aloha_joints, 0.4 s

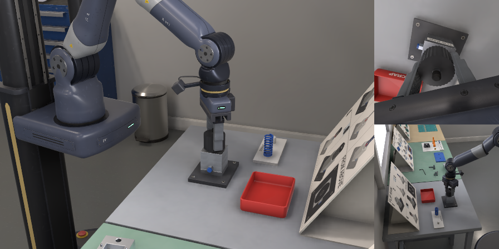R joints 5 39 82 0 59 -48, 537 -40 942, 0 0 -100, -68 73 1, 50. Torso joints 511. Base. Camera 1002 -923 1423, -48 78 -40, 86 52 -2
[0.087, 0.684, 1.437, 0.006, 1.021, -0.843, 0.45, 0.511, 0.000, 0.000, 0.000]

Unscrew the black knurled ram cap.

[0.085, 0.675, 1.442, -0.007, 1.019, -1.662, 0.36, 0.511, 0.000, 0.000, 0.000]
